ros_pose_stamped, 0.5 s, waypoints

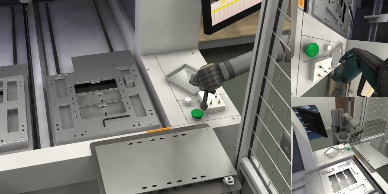R 447 -167 88, -61 -28 -74, 49 -87 -7, 11, tips 14 23 90, 15 56 92, 5 37 62. Camera 932 923 979, -20 -76 -62, -97 25 0
pose: {position: {x: 0.4470, y: -0.1671, z: 0.0878}, orientation: {x: 0.901, y: 0.246, z: -0.353, w: 0.059}}
gripper: {position: 0.0107}
thumb: {thumb_x: 0.0145, thumb_y: 0.0231, thumb_z: 0.0903}
index: {index_x: 0.0147, index_y: 0.0558, index_z: 0.0916}
middle: {middle_x: 0.0055, middle_y: 0.0369, middle_z: 0.0621}

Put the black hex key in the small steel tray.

pose: {position: {x: 0.5696, y: -0.1782, z: 0.0838}, orientation: {x: 0.979, y: 0.194, z: -0.063, w: 0.021}}
gripper: {position: 0.0114}
thumb: {thumb_x: 0.0145, thumb_y: 0.0221, thumb_z: 0.0904}
index: {index_x: 0.0147, index_y: 0.0562, index_z: 0.0916}
